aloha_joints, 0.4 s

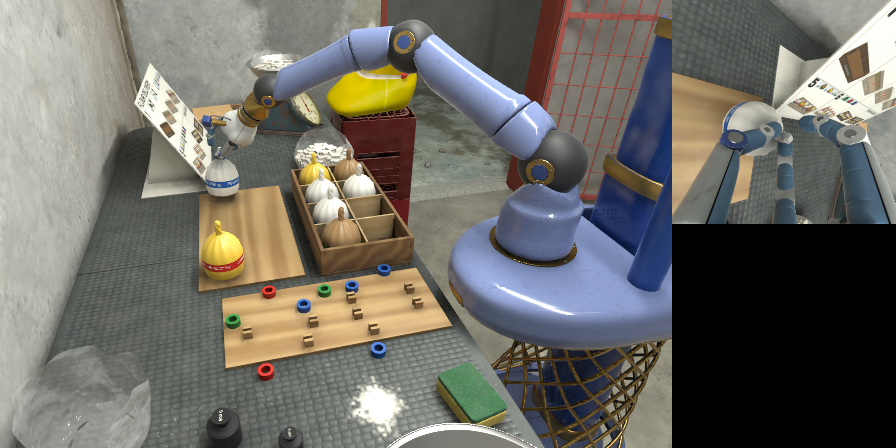R joints 55 57 26 64 -50 22 93, 642 -511 145, 53 -47 -71, -30 -88 36, 21, tips 0 -12 147, 24 14 147, -13 9 151. Torso joints 455. Base. Camera 591 661 632, -18 -83 -53, -98 22 -1
[0.954, 0.990, 0.460, 1.119, -0.875, 0.384, 1.625, 0.15, 0.000, -0.012, 0.147, 0.024, 0.014, 0.147, -0.013, 0.009, 0.151, 0.455, 0.000, 0.000, 0.000]

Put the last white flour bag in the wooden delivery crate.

[1.109, 0.858, 0.654, 1.250, -0.778, 0.499, 1.373, 0.04, 0.000, -0.005, 0.144, 0.024, 0.014, 0.147, -0.007, 0.001, 0.148, 0.455, 0.000, 0.000, 0.000]
